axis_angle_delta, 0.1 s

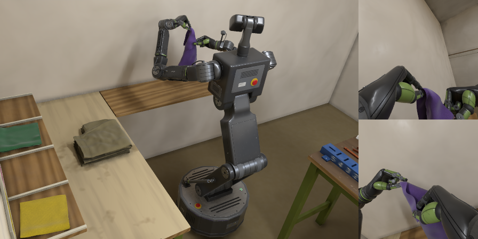R 479 18 389, 28 94 -21, 96 -26 12, 0, tips 14 37 125, 17 50 125, 7 45 63, -10 43 56, -22 42 51. L 540 34 471, 4 -75 -66, -54 53 -65, 0, tips 15 -38 126, 16 -53 126, 6 -45 62, -10 -43 56, -22 -42 51. Base. Camera -1270 1175 1272, 68 -43 -59, -47 -88 9

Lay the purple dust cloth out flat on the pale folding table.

right position: 0.1 -1.7 1.5; rotation: -0.70 -0.11 0.71 7.1; thumb: 0.1 1.4 -0.5; index: 0.2 -1.3 -0.5; middle: 0.0 0.0 0.0; ring: 0.0 0.0 0.0; little: 0.1 -0.1 0.1
left position: -0.1 0.6 -0.1; rotation: 0.72 0.00 -0.69 0.1; thumb: 0.1 -1.5 -0.5; index: 0.2 1.5 -0.6; middle: 0.0 0.0 0.0; ring: 0.0 0.0 0.0; little: 0.0 0.0 0.0
base: 0.0 0.0 0.0
